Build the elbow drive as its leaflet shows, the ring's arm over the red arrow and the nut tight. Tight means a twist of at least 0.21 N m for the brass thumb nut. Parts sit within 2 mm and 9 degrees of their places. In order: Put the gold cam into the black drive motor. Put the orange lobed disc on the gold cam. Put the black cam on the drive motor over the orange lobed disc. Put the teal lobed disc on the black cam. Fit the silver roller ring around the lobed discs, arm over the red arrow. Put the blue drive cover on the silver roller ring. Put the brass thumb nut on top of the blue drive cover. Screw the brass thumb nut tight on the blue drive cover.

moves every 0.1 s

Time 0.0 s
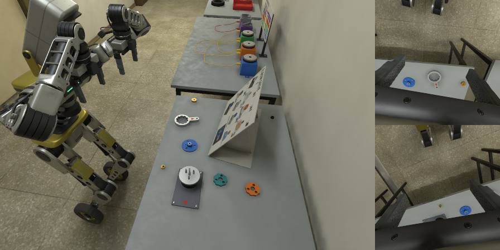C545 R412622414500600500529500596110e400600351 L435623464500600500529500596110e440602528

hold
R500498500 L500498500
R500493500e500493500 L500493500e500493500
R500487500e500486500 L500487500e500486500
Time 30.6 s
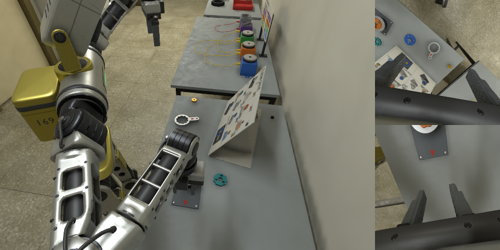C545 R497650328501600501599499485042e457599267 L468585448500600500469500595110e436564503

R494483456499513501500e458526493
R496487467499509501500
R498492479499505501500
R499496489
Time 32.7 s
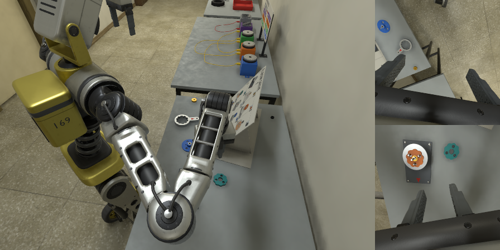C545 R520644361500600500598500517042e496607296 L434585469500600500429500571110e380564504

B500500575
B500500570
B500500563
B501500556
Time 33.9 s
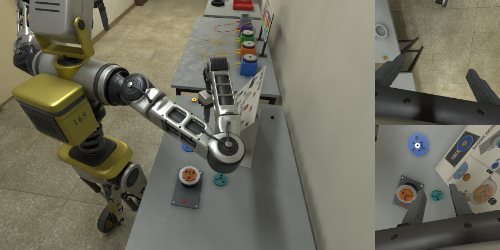C545 R524644405500600500586499551042e524608336 L406585476500600500409500541110e343564490

B545501527
L499501502 B553502533
B559502536
R500500501 B563502538
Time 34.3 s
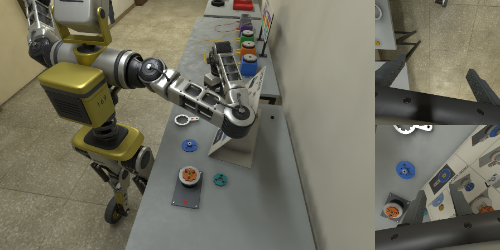C545 R531644437500600500581500559042e537608367 L406585496500600500405500532110e342564504

B564502539
B561502538
B556502534
B549502530
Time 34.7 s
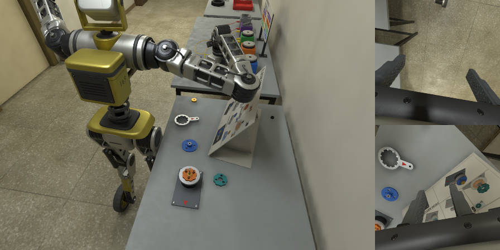C545 R535644475500600500574500568042e549608407 L404586521500600500402500521110e340564521

B539501524
B528500517
L501499498 B516500510
hold
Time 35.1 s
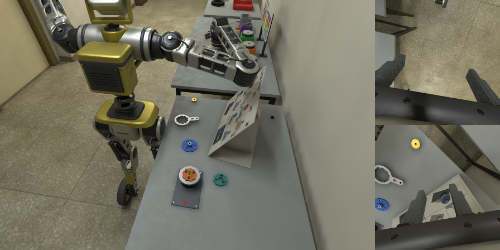C545 R535644495500600500570500572042e553608427 L402586533500600500401500516110e338564529

R500499498
hold
hold
hold
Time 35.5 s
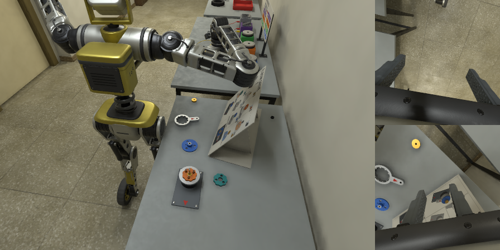C545 R535644494500600500570500572042e553608427 L402585532500600500401500516110e338564529

hold
hold
hold
Re500495499
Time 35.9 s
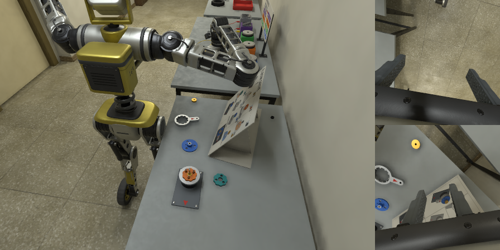C545 R535644494500600500570500572042e553608427 L402585532500600500401500516110e338564529

Re501488496
Re501484496
Re501486496
Re500486498
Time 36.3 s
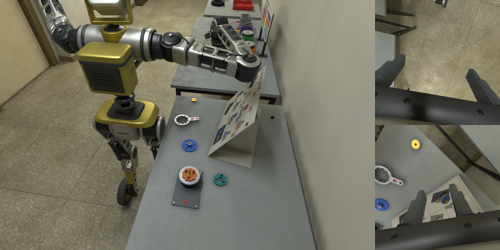C545 R535644494500600500570500572042e553602426 L402585532500600500401500516110e338564529

Re500487499
Re500485498
Re499485498 Le500500499
Re499485498 Le501500499
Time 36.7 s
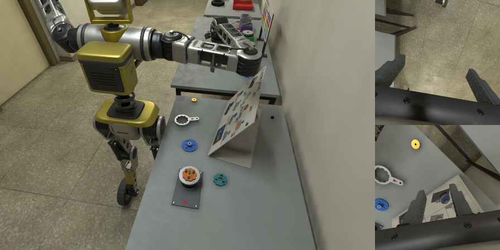C545 R535644494500600500570500572042e553596425 L402585532500600500401500516110e338564529

Re499487497
Re499486498
Re498483500
Re498483499
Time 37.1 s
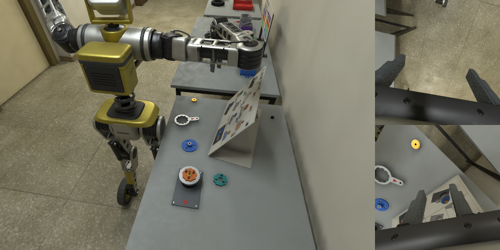C545 R535644494500600500570500572042e553589424 L402586532500600500401500516110e338564529

Re498485499
Re498484499
Re497482500
Re496480501
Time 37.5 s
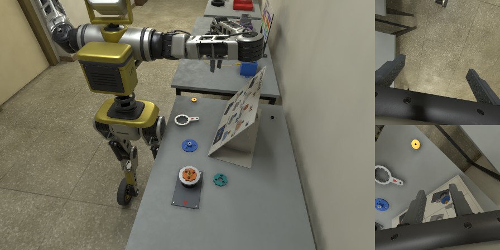C545 R535644494500600500570500572042e552582424 L402585532500600500401500516110e338564528

Re496479502
Re495478502
Re494477503
Re495482502
